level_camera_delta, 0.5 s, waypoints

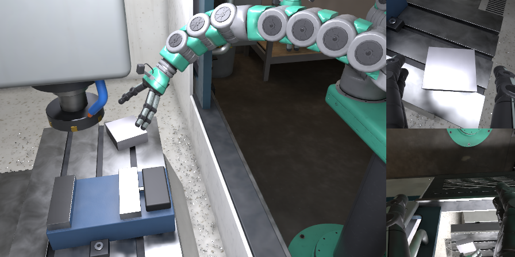R 273 384 1008, 0 100 0, 19 0 -98, 126, tips 0 -75 146, 12 74 147, -12 74 147. L -182 553 850, -64 67 -38, -51 0 86, 126, tips 0 75 146, 12 -74 147, -12 -74 147. Camera 639, 0 59 81, 100 0 0

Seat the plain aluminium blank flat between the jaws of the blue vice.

R500500500 L484561487500501500499t500499500i500500500m500500500
